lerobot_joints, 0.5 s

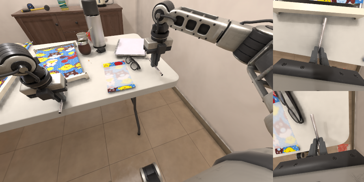R joints 89 45 -81 83 -94 95 -142, 528 -262 75, 7 0 -100, -1 -100 0, 8. L joints 94 43 -98 105 -101 77 -117, 486 170 26, 24 0 -97, -1 -100 0, 8. Torso joints 231. Camera 116 -26 365, 66 -23 -72, -33 -94 0
{"right_j1.pos": 88.8, "right_j2.pos": 45.2, "right_j3.pos": -80.6, "right_j4.pos": 82.8, "right_j5.pos": -94.5, "right_j6.pos": 94.9, "right_j7.pos": -142.1, "right_grip.pos": 7, "left_j1.pos": 94.1, "left_j2.pos": 43.1, "left_j3.pos": -98.2, "left_j4.pos": 104.6, "left_j5.pos": -101.1, "left_j6.pos": 77.4, "left_j7.pos": -117.3, "left_grip.pos": 7, "t1.pos": 230.6}

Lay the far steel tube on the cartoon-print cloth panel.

{"right_j1.pos": 92.5, "right_j2.pos": 29.2, "right_j3.pos": -83.0, "right_j4.pos": 70.9, "right_j5.pos": -93.4, "right_j6.pos": 95.4, "right_j7.pos": -137.2, "right_grip.pos": 5, "left_j1.pos": 96.7, "left_j2.pos": 42.9, "left_j3.pos": -98.1, "left_j4.pos": 105.4, "left_j5.pos": -98.8, "left_j6.pos": 78.8, "left_j7.pos": -116.8, "left_grip.pos": 6, "t1.pos": 231.5}
